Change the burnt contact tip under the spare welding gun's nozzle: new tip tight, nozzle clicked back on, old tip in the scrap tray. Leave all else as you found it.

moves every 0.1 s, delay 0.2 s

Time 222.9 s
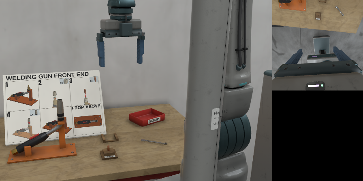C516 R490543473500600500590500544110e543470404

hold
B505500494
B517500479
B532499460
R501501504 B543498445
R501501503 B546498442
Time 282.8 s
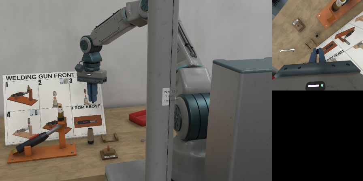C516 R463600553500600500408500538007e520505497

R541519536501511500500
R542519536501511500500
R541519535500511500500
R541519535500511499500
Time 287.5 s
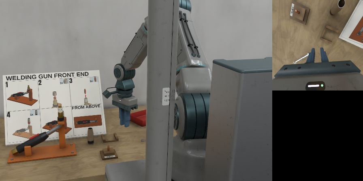C516 R486624540500600500432500573018e527502496

R475497451
R477499456500498500500
R481503464
R488510477
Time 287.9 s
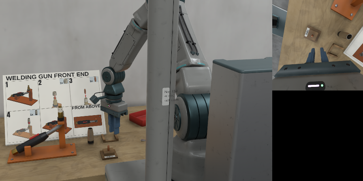C516 R477623523500600500430500571018e520495488

R494516489
R498515497
R500509499
hold
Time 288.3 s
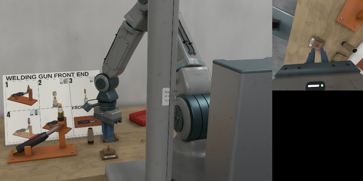C516 R474628516500600500429500571018e515496487

R500502500
R500501500500499500500
hold
hold
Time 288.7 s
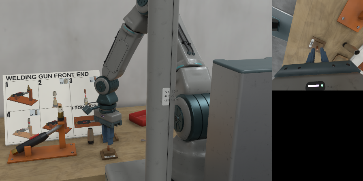C516 R474629516500600500429500571018e515497488

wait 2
R501505500
R501510499
R501513499500499500500
R500513500
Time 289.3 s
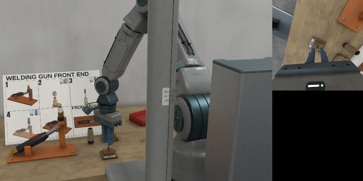C516 R475631516500600500429500570018e514498489

R500512500
R500510500
R500506500
hold
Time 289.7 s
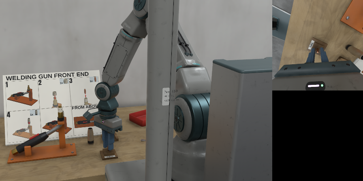C516 R475635516500600500428500570018e512501491

hold
R500500500500500500482
hold
hold
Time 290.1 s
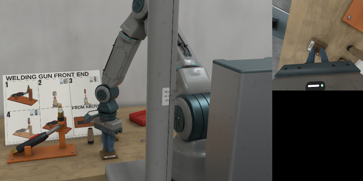C516 R475636516500600500428500570017e511501491

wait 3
R500493500
R500486500
R498479500500499500500
R494474501500498500500
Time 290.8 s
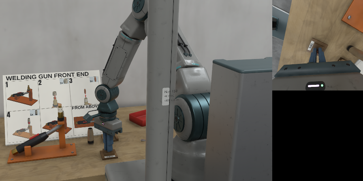C516 R474635516500600500428500570007e513500490

R483467503500493500500
R472463505500488500500
R464461507499485500500
R461461507499485500500
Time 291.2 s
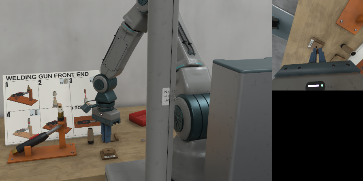C516 R468621517500600501422500563007e516495486

R461461507500484500500
R461462507500484501500
R461462507500484500500
R461462507500484500500
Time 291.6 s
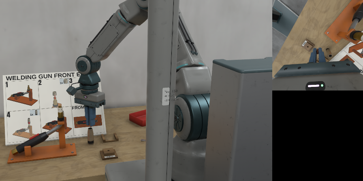C516 R454607519500600500411500546007e514494484

R461462507500484500500
R464465507500485501500
R470474505500488500500
R477484504500491500500
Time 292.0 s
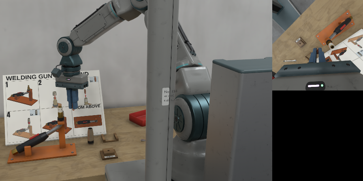C516 R438591521500600500403500525007e509497485

R485498502500494500500
R493508502
R498511501500499500500
R500508501
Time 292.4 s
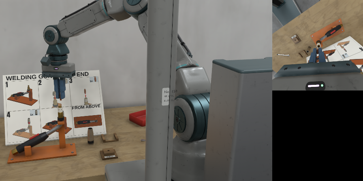C516 R429587522500600500401500513007e504500486

R500505500
hold
hold
hold
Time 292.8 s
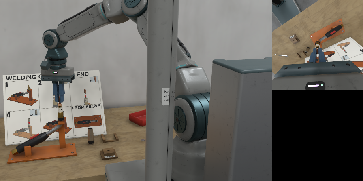C516 R429590522500600500401500513007e504501487

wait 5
R500502500
R500505499
R500506499
R500505500
R500503500
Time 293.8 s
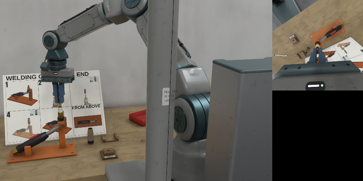C516 R429591522500600500401500513007e504501487

R500502500
R500501500
hold
hold
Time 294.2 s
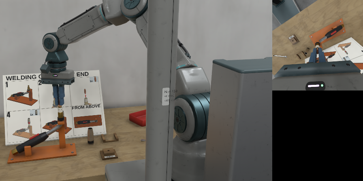C516 R429592522500600500401500513007e503502487

hold
R500501500
R500502500
hold
R500500500
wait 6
R500501500
hold
hold
R500501500500511500500
R500501500500525500500
R500501500500542500500
R500501500500554500500
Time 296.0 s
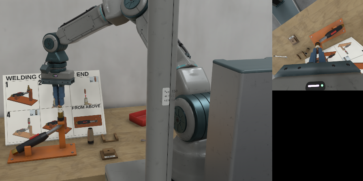C516 R429592522500600500403500523007e503501486

R500501500500561500500
R500501500500562500500
R500501500500562500500
R500501500500562500500
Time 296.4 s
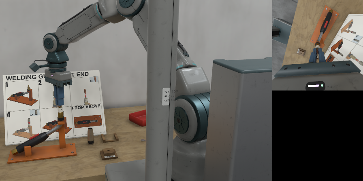C516 R429592522500600500445500584007e499499481

R500501500500562500500
R501501499500562500500
R501501499499563500500
R501501499499563500500
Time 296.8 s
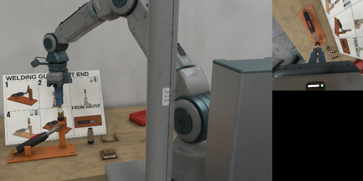C516 R429592522500600500530500595007e495497475

R500501499499562499500
R500501499499562499500
R500502499499562500500
R500502499500562500500
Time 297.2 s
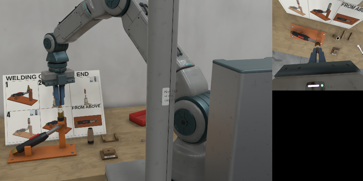C516 R429592522500600500593500537007e490496470

R500502499500562500500
R500502499499562500500
R500502499499562500500
R500502499499558500514
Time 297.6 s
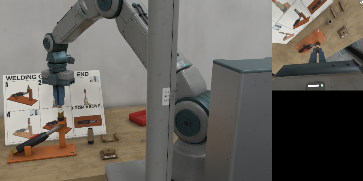C516 R429592522500600500588500452007e486497465

R500502499500538500508
R499501499500515500500
R500499500
R500499500500500500500
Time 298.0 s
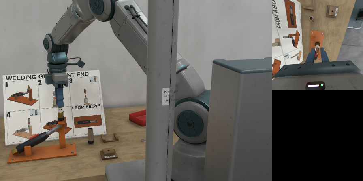C516 R429593521500600500539500408015e483497461

hold
R500500500
hold
hold
R501500500500475500500
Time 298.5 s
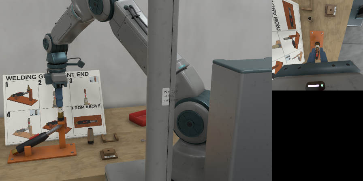C516 R429593522500600500539500408015e483497461

R501500500500450500500
R501499501500438500500
R500500500500437500500
R500500500500437500500
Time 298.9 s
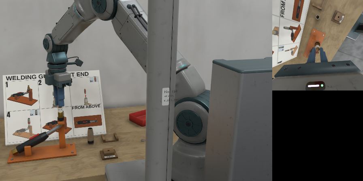C516 R429593522500600500581500442015e486497465

R500500500500437500500
R500499500500437500500
R500500500500437500500
R501500500500437500500
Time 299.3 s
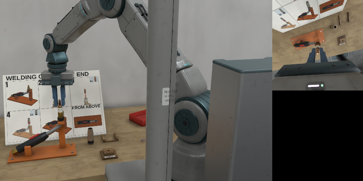C516 R429593522500600500596500528015e490496470

R501500500500437500500
R500500500500437500500
R500500500500437500500
R500500500500437500500
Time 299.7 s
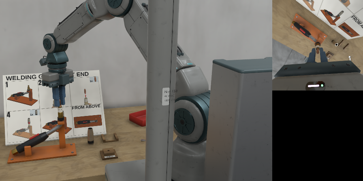C516 R429593522500600500539500592015e494497475

R500500500500436501500
R500500500500436500500
R501500500500437500500
R500500500500437500500
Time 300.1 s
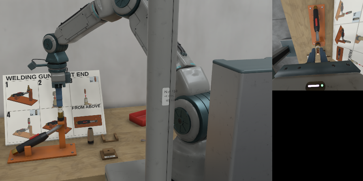C516 R429593522500600500451500587015e499499481

R500500500500440500500
R500500500500454500500
R500500500500470500485
R500499500500485500500
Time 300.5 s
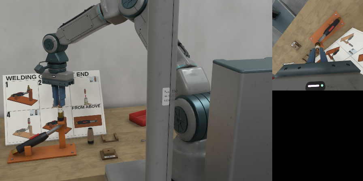C516 R429593522500600500403500525015e503501486

hold
hold
R500500500500505501500
R500500500500525500500
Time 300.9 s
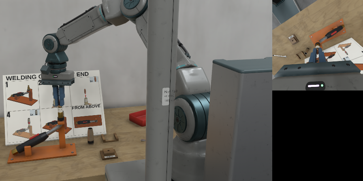C516 R429593522500600500401500512007e503502487

R500500500500548500500
R500500500500560500500
R500500500500563500500
R500500500500563500500
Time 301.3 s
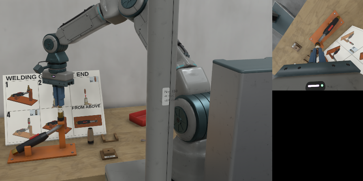C516 R429593522500600500422500563007e501500483

R501500500500563500500
R501500500500563500500
R501500499499563500500
R501500499499563499500
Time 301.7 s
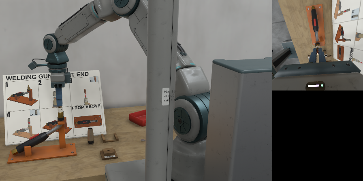C516 R429593522499600500501500600007e496497477

R500500499499563499500
R500500499500563500500
R500500499500563500500
R500500499500563500500
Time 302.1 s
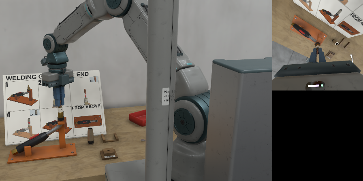C516 R429593522500600500578500562007e492497472

R500500499499563500500
R500500499499563500500
R500500499500563500500
R500500499500563500500
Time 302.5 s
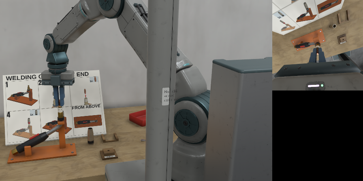C516 R429593522500600500597500477007e487497467

R500500499500561500500
R500500499500547500500
R500500499499530500514
R500500499499514500508
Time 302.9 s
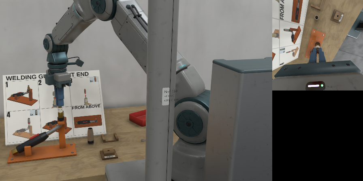C516 R429593522500600500546500411010e483497462

R500500500500505500500
hold
hold
hold
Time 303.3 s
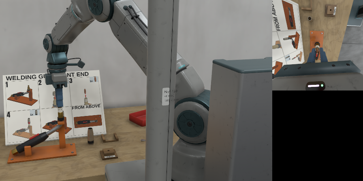C516 R429593521500600500539500408015e482497461

hold
R501500501500475500500
R501500501500450500500
R501500501500438500500
R500500500500437500500
R500500500500437500500
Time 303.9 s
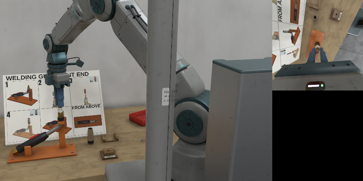C516 R429593522500600500575500433015e485497465

R500499500500437501500
R500499500500437501500
R500500500500437500500
R501501500501437500500
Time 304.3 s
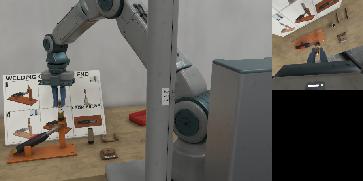C516 R429593522500600500596500527015e490496470

R501500500500437500500
R501499500500437500500
R500500500500437500500
R500500500500436500500
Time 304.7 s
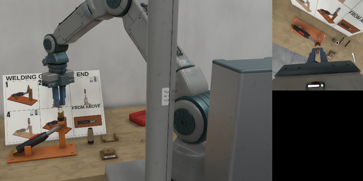C516 R429593522500600500539500592015e494497475

R500500500500436500500
R500500500500437500500
R500500500500437500500
R500500500500437500500
